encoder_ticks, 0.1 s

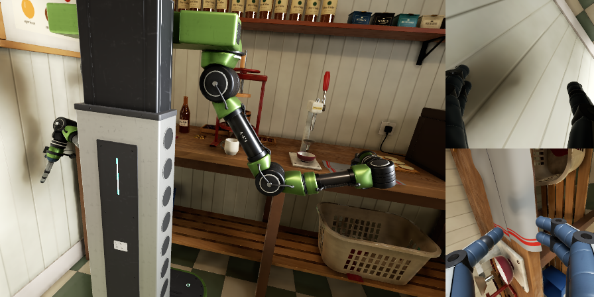R joints 95 30 82 93 -90 113, 257 -781 948, 80 -3 -60, -60 6 -80, 44, tips 0 -31 145, 12 30 146, -12 30 146. L joints 73 -11 127 -28 -112 -36, 136 600 778, 9 61 -79, -75 -48 -46, 126, tips 0 75 145, 12 -74 147, -12 -74 147. Torso joints 504. Camera -713 -379 1263, 94 15 -29, 19 -98 10
3123,2384,2976,3107,1024,3330,44,0,-31,145,12,30,146,-12,30,146,2874,1926,3489,1730,778,1642,126,0,75,145,12,-74,147,-12,-74,147,504

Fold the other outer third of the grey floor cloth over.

3143,2375,2883,3225,1006,3228,44,0,-32,145,12,29,146,-12,29,146,2874,1926,3489,1730,779,1642,126,0,75,145,12,-74,147,-12,-74,147,504
